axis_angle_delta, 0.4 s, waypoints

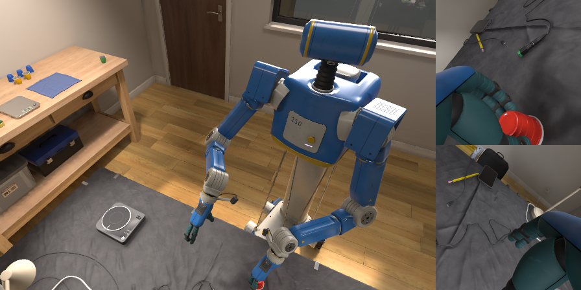R 600 -113 212, 0 0 -100, 100 0 0, 96, tips 15 -12 123, 21 106 124, 4 106 125. L 543 130 41, 0 0 -100, -100 7 0, 34, tips 16 -21 125, 21 -71 125, 4 -70 126. Base. Camera 966 294 1169, -55 -48 -68, -66 75 0

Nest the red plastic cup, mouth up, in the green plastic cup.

right position: 0.0 0.0 0.0; rotation: 0.04 -1.00 -0.04 0.1
left position: 0.0 -0.1 0.6; gripper: 1.8; thumb: 0.0 -0.6 -0.1; index: 0.0 0.3 -0.1; middle: 0.0 0.1 0.0
